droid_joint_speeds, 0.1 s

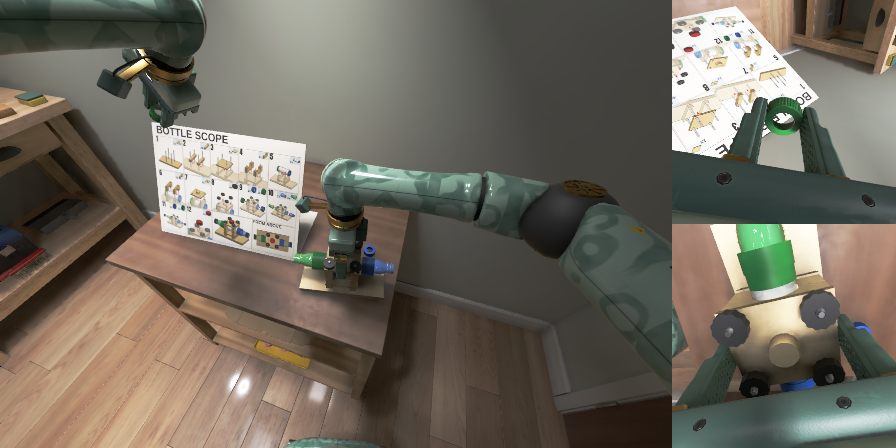R joints 87 8 -94 80 110 -100 18, 493 4 860, 0 0 -100, 100 -7 0, 85. L joints 128 35 -118 84 111 -116 48, 617 358 1123, 31 62 -72, 42 59 69, 30. Torso joints 299. Base. Head 3 48. Camera 162 4 1333, 67 3 -74, 5 -100 0

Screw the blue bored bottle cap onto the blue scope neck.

[0.00, 0.00, 0.00, 0.00, 0.00, 0.00, 0.00, 0.32, 0.00, 0.00, 0.00, 0.00, 0.00, 0.00, 0.00, 0.75, 0.000, 0.000, 0.000, 0.00, 0.00, 0.00]
